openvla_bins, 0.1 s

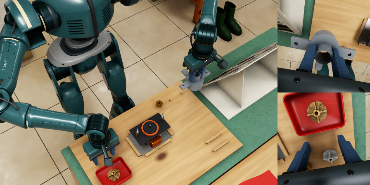R -122 224 1104, 0 59 81, -83 46 -33, 56. L 209 -59 1157, 0 58 81, -83 46 -33, 31. Base. Camera 1103, 0 -58 -81

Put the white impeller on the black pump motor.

119 118 136 128 128 128 130 128 128 128 128 128 128 51 128 128 128
